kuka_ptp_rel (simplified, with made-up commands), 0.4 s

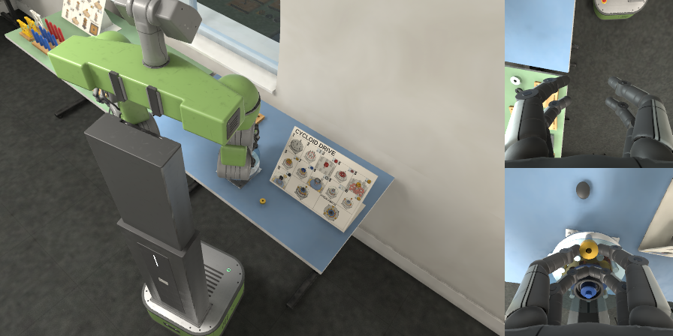R joints -22 0 52 32 149 101 -98, 502 -31 139, -1 0 -100, -3 -100 0, 20, tips 18 -18 146, 18 18 146, -18 5 141, -18 -5 141. L joints 58 -27 87 57 113 156 51, 282 519 349, 1 0 -100, -100 6 -1, 56, tips 19 36 146, 18 -36 146, -18 -36 146, -18 36 146. Torso joints 847. Base. Camera -586 -561 1462, 57 26 -78, 45 -89 4

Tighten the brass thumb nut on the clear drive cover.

R: PTP_REL {A1 -0.99, A2 4.66, A3 -7.06, A4 3.49, A5 -0.35, A6 1.45, A7 45.78}
R: GRIP(5.1)
R: SET_ring({ring_x 0.0, ring_y 1.0, ring_z 0.0})
L: PTP_REL {A1 0.05, A2 0.07, A3 -0.06, A4 -0.03, A5 0.04, A6 -0.03, A7 -0.01}
L: GRIP(56.1)
